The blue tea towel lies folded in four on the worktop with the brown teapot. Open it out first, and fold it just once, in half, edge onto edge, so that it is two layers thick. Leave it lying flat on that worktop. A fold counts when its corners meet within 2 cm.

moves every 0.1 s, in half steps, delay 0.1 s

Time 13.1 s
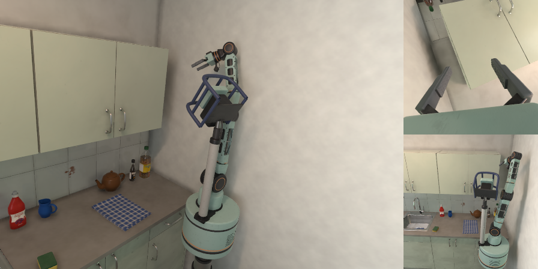C518 R490522651419555520462478410080e548578612

R531482501495502511500e514500490
R532482499497504512500e513500487
R533480498496504514500e513500487
R533478498496504514500e514500486
R534474496497504515500e513498484
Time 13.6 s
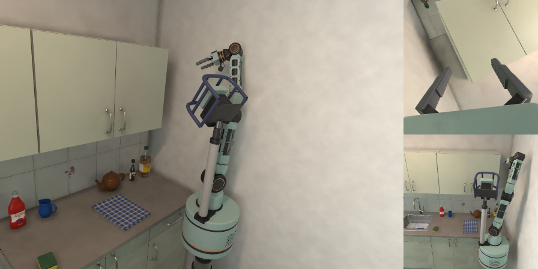C518 R496518651415549521462472412080e551578609

R535472497497504515500e513498484
R538470494499504516500e511498483
R539470492499504516500e511500483
R539468492501506517500e510500481
R538466489502506518500e509500482
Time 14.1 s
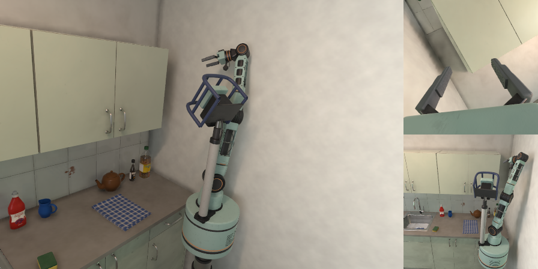C518 R504512650411539523463466414080e553577606

R538464489502506518500e508500481
R538464487504504519500e507500483
R538464487505504518500e505498482
R537464484505504518500e505500482
R535464483506506516500e504498483
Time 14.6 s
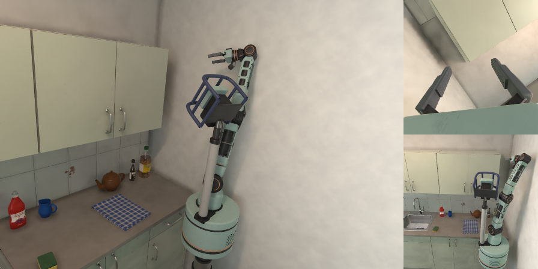C518 R512505647408527527464463414080e555577602

R535464483506506516500e504500483
R535464483509506515500e501500484
R533466479509504515500e501500484
R532468478510504514500e500500486
R529468478508504513500e499500487
